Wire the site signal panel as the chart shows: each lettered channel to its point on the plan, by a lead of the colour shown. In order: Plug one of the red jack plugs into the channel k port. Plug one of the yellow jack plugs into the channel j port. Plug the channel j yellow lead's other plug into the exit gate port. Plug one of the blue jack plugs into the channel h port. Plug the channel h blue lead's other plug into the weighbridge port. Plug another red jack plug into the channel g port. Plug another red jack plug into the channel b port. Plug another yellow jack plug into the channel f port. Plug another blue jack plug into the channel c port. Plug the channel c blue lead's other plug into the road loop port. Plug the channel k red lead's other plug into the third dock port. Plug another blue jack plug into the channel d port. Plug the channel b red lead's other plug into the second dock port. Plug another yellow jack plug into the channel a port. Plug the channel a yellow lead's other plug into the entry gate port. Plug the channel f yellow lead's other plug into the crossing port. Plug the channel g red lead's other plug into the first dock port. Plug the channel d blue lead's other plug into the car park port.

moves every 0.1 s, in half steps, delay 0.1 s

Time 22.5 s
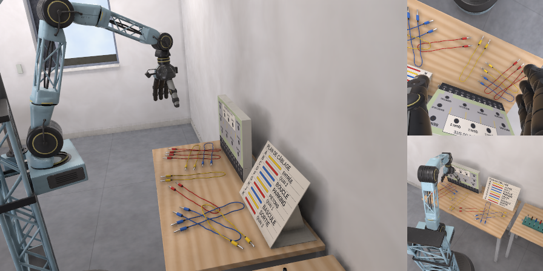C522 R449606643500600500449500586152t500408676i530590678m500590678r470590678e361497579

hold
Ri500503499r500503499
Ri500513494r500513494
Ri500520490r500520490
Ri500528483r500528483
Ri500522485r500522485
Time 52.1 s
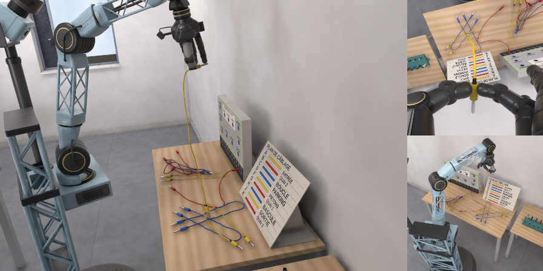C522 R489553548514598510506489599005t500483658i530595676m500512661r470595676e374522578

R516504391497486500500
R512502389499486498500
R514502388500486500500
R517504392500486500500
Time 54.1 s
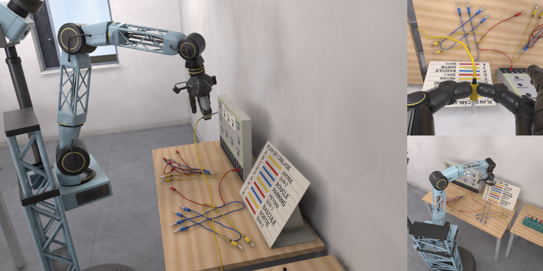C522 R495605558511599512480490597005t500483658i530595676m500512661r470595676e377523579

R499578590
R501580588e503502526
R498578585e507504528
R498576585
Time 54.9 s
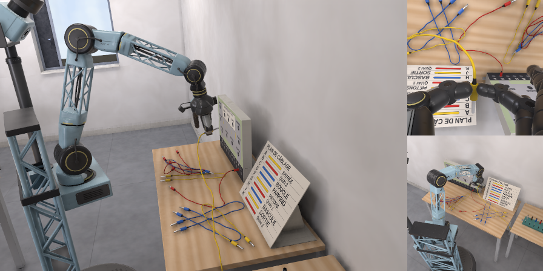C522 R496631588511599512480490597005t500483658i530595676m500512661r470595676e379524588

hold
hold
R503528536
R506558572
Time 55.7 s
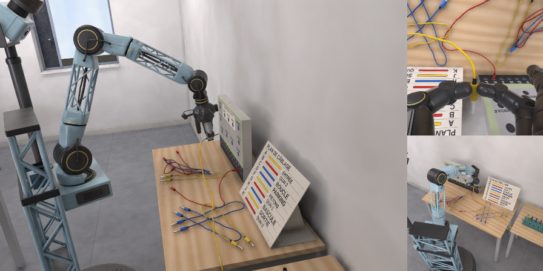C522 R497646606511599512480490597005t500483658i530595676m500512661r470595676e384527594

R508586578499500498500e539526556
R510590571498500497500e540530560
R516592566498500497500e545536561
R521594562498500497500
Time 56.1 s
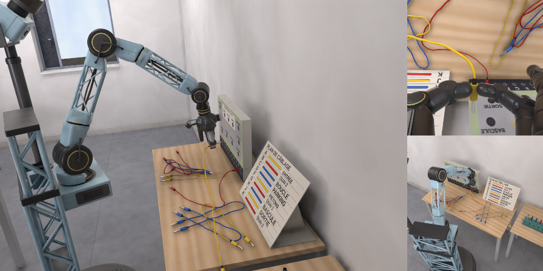C522 R499664621512599511480492598005t500483658i530595676m500512661r470595676e393532605

R525596561496500495500
R525596564496500495500
R522594564496500495500
R523590561496500495500
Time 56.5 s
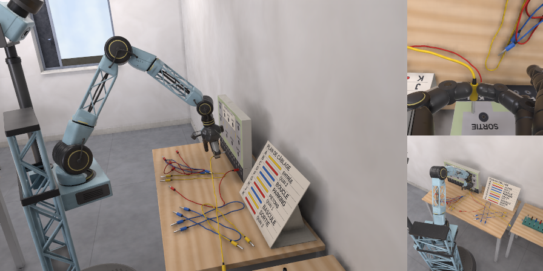C522 R504684634513599508480495598005t500483658i530595676m500512661r470595676e404542617

R524590563e542562563
R525590567498500497500e541566565
R523590568496500495500t500516489m500483488r500499501e537568563
R520582568t500517489m500484488e532564557
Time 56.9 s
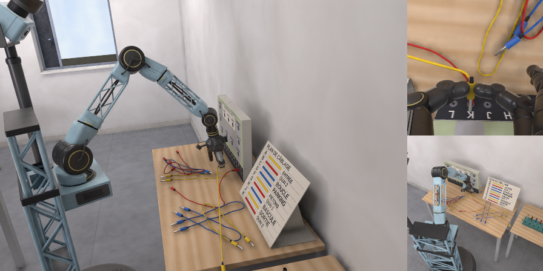C522 R510703645515599505480498598000t500482660i530595676m500502656r470595676e413554630

R521564550498500497500t500515492m500488494e527556545
R529540531
R494486489500500500500
Rt500514492m500486493
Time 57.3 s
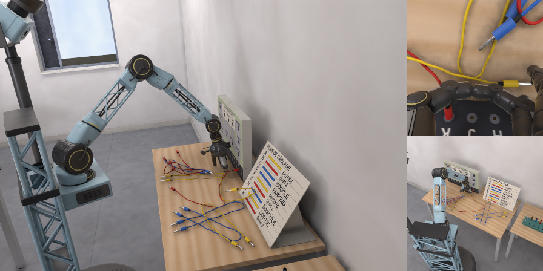C522 R514714654516599503480500598000t500486658i530595676m500504656r470594677e419566639

Rt500514491m500485492
hold
Rt500514491
hold
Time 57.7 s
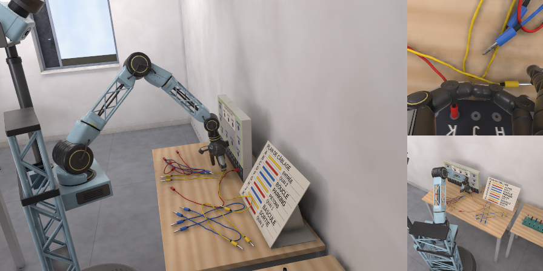C522 R511711652516599503480500598000t500486659i530595676m500504656r470594677e417562637

hold
hold
R497498500t500513491i500502500m500486492r500502499
R493496498t500507494i500512494m500495497r500512494
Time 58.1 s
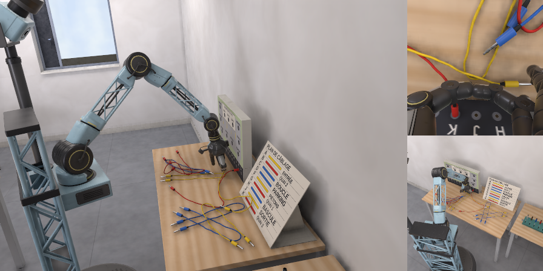C522 R511711651516599503480500598000t500487659i530595676m500504656r470594677e417562637

R485492497t500497498i500520489m500508502r500521488
R475486494t500493499i500520487m500514504r500519489
R463478488501506502500i500517488r500516489e469474496
R457472481501514502500i500512490r500513490e460468498
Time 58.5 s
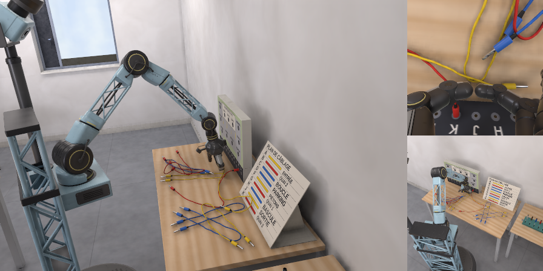C522 R507709651516599503480500598006t500483657i530615665m500513659r470614666e415560636

R457470465501532502500e456470502
R463472453501550502500e456476509
R472480441502568503500m500501500e464490518
R482484435502580503500e471500525
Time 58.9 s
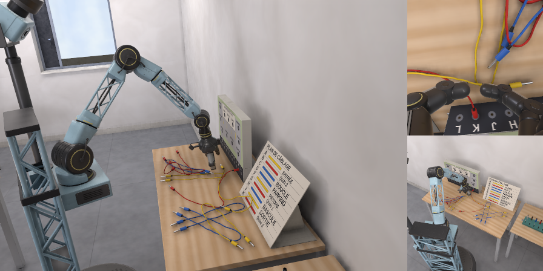C522 R499703643516599501507498600014t500480658i530624657m500518660r470624657e407554636

R490490432502586503500e479510529
R493494432502586503500e486516531
R494496434504586502500e493520531
R499496434504586502500e499522531
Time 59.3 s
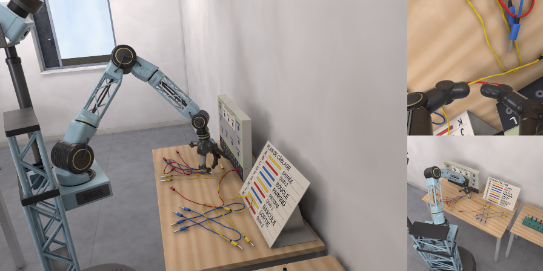C522 R497701629513599495563496578015t500480658i530624657m500518660r470625657e402555641

R503496436503586500500e503528530
R507496438504584499500e508530529
R509496437504584499500e512534529
R512496435503586498500e519536528
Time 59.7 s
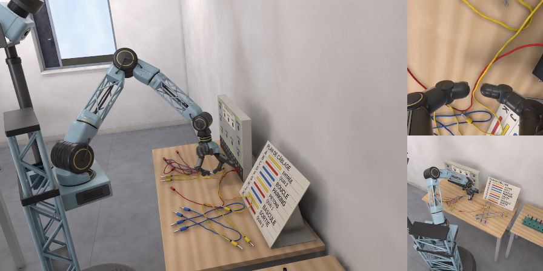C522 R497700616509599492596493527015t500479658i530624657m500518660r470625657e403559647

R518498435503586498500e525540526
R521498436502586496500e529544523
R526496436502586496500e533548520
R527494438502586496500e536550517
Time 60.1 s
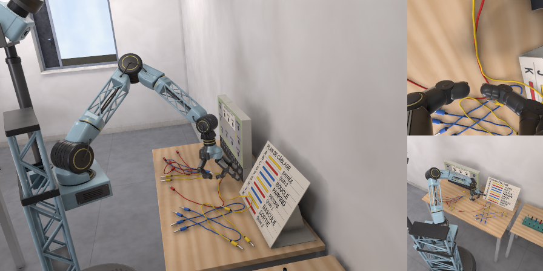C522 R500699603506599490594491466015t500479658i530624657m500518660r470625657e408567652

R527496438501586494500e540552515
R526500436499586496500e543556512
R526500439499584496500e545556508
R526498442499584496500e545558505
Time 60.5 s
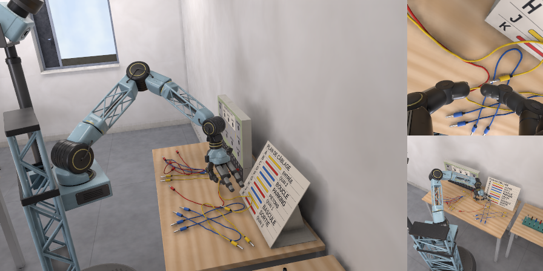C522 R506699590502599488556489418016t500479658i530624657m500518660r470625657e416578655

R526498442498586494500
R524498440496586495500
R524500440495586497500e553558489
R526500442496584498500e554560485
